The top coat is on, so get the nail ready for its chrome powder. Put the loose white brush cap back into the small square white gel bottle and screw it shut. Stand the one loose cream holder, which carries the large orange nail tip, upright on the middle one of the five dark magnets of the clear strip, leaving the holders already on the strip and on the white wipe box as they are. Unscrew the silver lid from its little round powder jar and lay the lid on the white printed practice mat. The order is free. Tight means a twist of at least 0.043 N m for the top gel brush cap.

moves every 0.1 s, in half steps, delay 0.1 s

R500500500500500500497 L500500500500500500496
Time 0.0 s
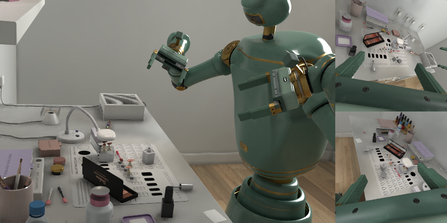C517 R507568572478545413409458501110e529591673 L551559470416545530511460591110e635597451

R498506495499498497500 L490502506495508502500
R494516486500494496495 L476506517484518505490
R491526478500490491500 L461510528473530509500
R490530470499488488495 L451512536467538512484
R491532469499486488500 L449516544461544514500
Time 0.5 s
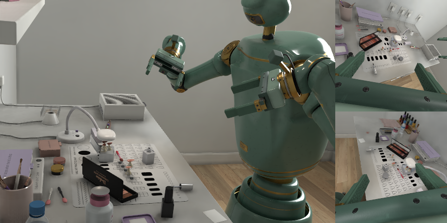C517 R505573568486546412407463496097e528593671 L545561475420547537528475593108e633594449

R490534470499486488495 L451520547460544513493
R489534470498488490500 L458522548457544514500
R489532470498488490495 L463522546456544516493
R489532470499486488500 L467526544453544517500
R489534470501486489495 L472530542453546517494
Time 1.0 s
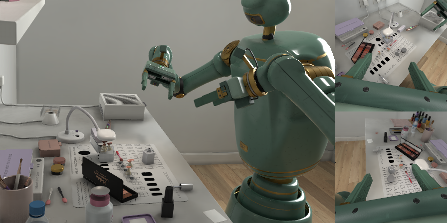C517 R502582559502545411405473484087e527598663 L532567487432555548565516574081e626580440

R490532470501488489500 L477530537456542516500e477412475
R492528476500490491500 L485530530460536513500e470444485
R491526478498490490495 L489530526462536512494e453502496
R491528473498490490500 L491536527460538513500e437534504
R489530470501488489495 L491546527453540512493
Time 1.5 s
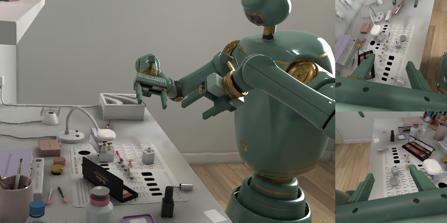C517 R500591551517544412405483473077e524600655 L527576497442567547582548532069e618565434

R486530470501486489500 L491548522452542511500
R487530473499488488495 L495550515450542510494
R488530471499488488500 L497552510450542510500
R489530470498488490496 L498554504451542509494
R490532470500488491500 L500556496453540505500
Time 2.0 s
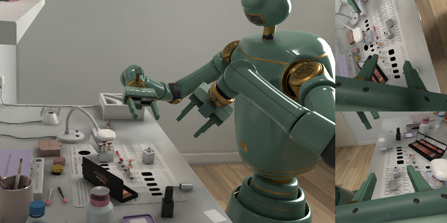C517 R496600543533541415408493461063e520601645 L525591501452581534577558472049e602571436

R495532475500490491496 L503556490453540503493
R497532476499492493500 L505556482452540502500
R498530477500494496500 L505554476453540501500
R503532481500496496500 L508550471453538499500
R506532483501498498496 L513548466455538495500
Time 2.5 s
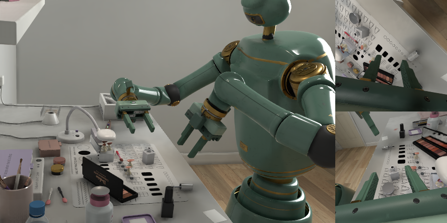C517 R494609536543538418412499453059e518600635 L526607496459590512555535424043e596571437

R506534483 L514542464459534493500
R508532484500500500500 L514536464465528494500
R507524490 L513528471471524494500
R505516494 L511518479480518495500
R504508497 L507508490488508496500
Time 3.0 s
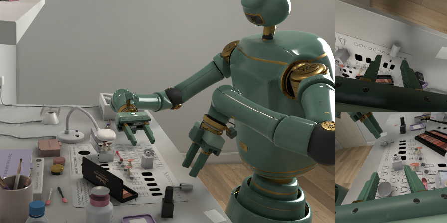C517 R496617532544537419412500452055e519603631 L529618487464593492530503405043e595569436

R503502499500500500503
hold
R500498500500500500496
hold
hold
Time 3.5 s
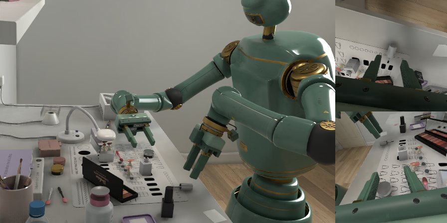C517 R496618532544537419412500452054e520603630 L529618486465593489529500404043e594569436

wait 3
R502498501
hold
R502498501
hold
hold
R507498481509502505500e498498486 L500510500500502500497
R513496462520504510500e489490472 L497522501500502500494
R513494448529504514500e480476461 L498526499
R512496441532504516503 L498526499502502501500
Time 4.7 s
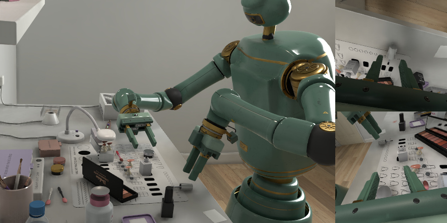C517 R498617528542545421411501453054e519602628 L529621486465593490528500404037e594570437

R510502436531502518500 L496522498
R505510433531502518490 L496518498500502500496
R499516436529502514500 L496514500
R494520445523502512497 L497512501
R497522462 L498510499
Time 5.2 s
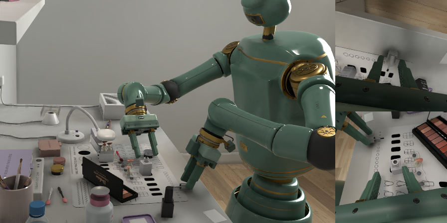C517 R499619510532571437411501455047e513590609 L528627486465593491526500404033e595573437

R504520479503500504500 L498508499
R505516489 L499506502
R504512493 L499504502500500500503
L499502502
R502502501500500500503 L500500500499500502496
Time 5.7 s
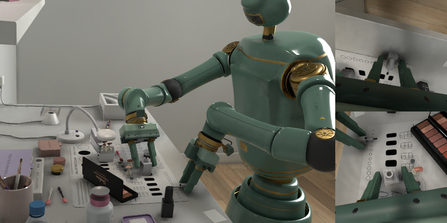C517 R500625504529576441410500455044e515588601 L527629486465593491527500404035e595574438

hold
R502498501500500500495 L502500501500500500500
hold
hold
hold
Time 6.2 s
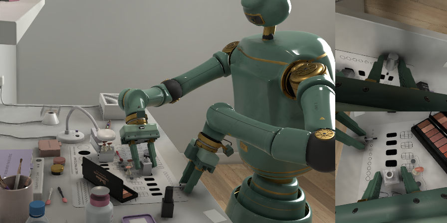C517 R500625504529576441410500455042e515588601 L527630486465593490527500404031e595574438

hold
hold
L502496501
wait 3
R500500500500500500460 L500500500500500500469
R500500500500500500460
R500498500500500500472
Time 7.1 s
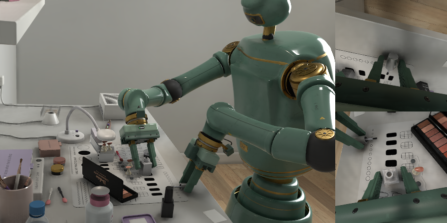C517 R500625504529576441410500455029e515588601 L527629486465593490527500404031e595574438

hold
hold
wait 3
R504494502 L501478503505496498500
R505490503 L502458505511492496500
R512490504 L501454507519484494500
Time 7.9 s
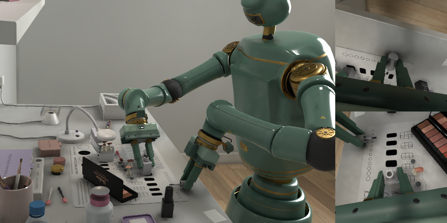C517 R500624504529576441410500455028e515588601 L527626486466594492529503404021e595573437

R520492505 L497458510528476489500
R523498507500498500500 L494466512533472488500
R523502507500494500500 L491472513535470489500
R518506505 L490474515538470488500
R508508502 L490474515538470488500
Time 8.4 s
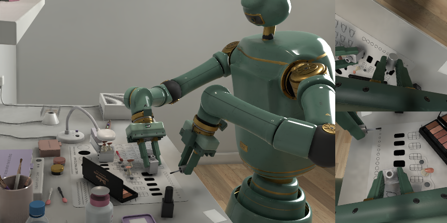C517 R505624505530576442412500453028e514590604 L526617489475596513552524418021e595571437

R502506501 L490474515538470488500
R503504499500498500514 L491476513537470489500
R503500499500498500509 L488478514537470489500
L486478515536470487500
L486480515536470487500
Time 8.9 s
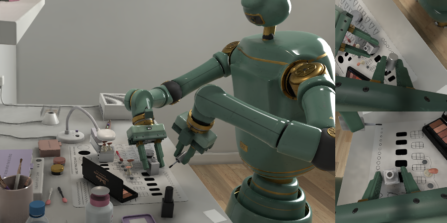C517 R506625505531576443412500452036e515590604 L522610493478589539576541449021e596573437

R500500500498502499500 L487482516537470489500
R500498500489502495500 L485482517537470489500
R499498502480500490500 L483482516538470488500
R499498502471500486500 L483484516538470488500e511530510
R502498501468500484500 L481486515537468489500
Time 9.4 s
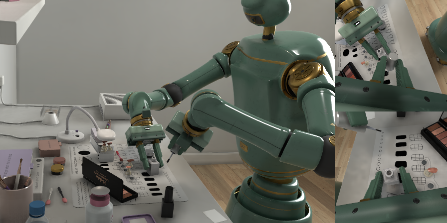C517 R505625505535568435412500453037e516593606 L518605498473574562590542489021e598577438

R502498501466500483500 L481486515535470489500
R502498501467500481500e529540506 L481488515538470488500
R500500500474500485500 L482488513538470488500
R502500501480500490464 L480488512537470489500
R502498501488500496500 L480488512535470489500
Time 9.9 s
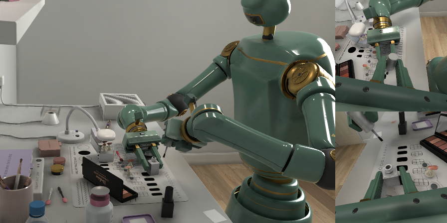C517 R505625505543541420412501453036e523603609 L512601501461553575592527529021e602586441

R502500501496500498500 L480490512535470489500
L479494514534472490500
L478498513531474491500
L478506518522480491500
L481516520514486494500
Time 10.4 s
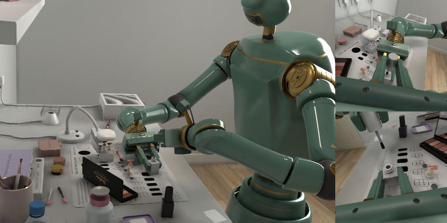C517 R506625505544537418412500453028e524604609 L506600505445534576582504557021e605595446

L486516515
L493512510502498501500
hold
hold
L500500500
